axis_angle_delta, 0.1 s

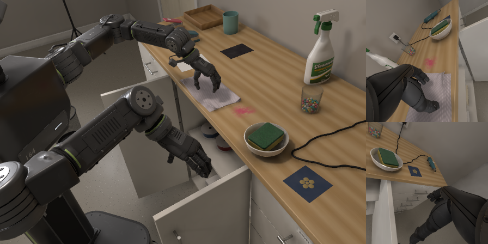R 548 26 1015, 0 0 -100, 100 0 0, 81, tips 13 -10 103, 18 89 104, 3 90 105, -11 90 102, -24 88 86. L 454 451 939, -2 -1 -100, -100 3 2, 50, tips 12 -8 105, 18 -71 106, 4 -71 106, -11 -71 102, -23 -73 91. Camera 773 -417 1562, -35 69 -64, 93 35 -13

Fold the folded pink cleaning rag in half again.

right position: 0.0 0.0 0.0
left position: -0.9 3.3 0.5; rotation: 0.00 -0.02 -1.00 19.5; gripper: 5.0; thumb: 0.0 0.0 0.0; index: 0.0 0.0 0.0; middle: 0.0 0.0 0.0; ring: 0.0 0.0 0.0; little: 0.0 0.0 0.0
